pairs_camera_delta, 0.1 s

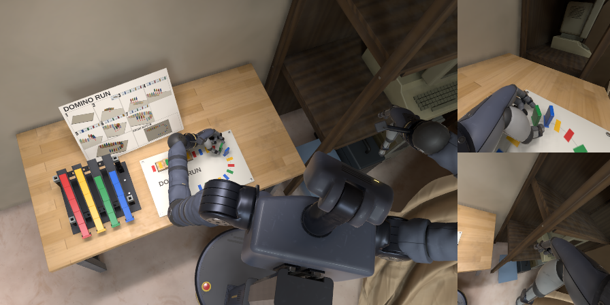R 430 -54 1028, -9 38 92, 19 -90 40, 96, tips 15 -12 123, 21 106 124, 4 106 125, -13 107 122, -28 104 102. L -37 -25 1575, 59 53 61, -37 85 -39, 23, tips 15 -21 124, 15 -74 125, 6 -43 71, -10 -41 61, -22 -40 55. Base. Camera 1470, 9 -38 -92

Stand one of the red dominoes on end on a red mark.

R: position x=+0 y=+0 z=+0 thumb thumb_x=+0 thumb_y=+0 thumb_z=+0 | L: position x=-3 y=-2 z=-3 grip=+1 thumb thumb_x=+0 thumb_y=+1 thumb_z=+0 index index_x=+0 index_y=+0 index_z=+0 middle middle_x=+0 middle_y=-1 middle_z=+3 ring ring_x=+0 ring_y=-1 ring_z=+4 little little_x=+0 little_y=-1 little_z=+3 | base forward=+0 left=+0 turn_left=+0.0
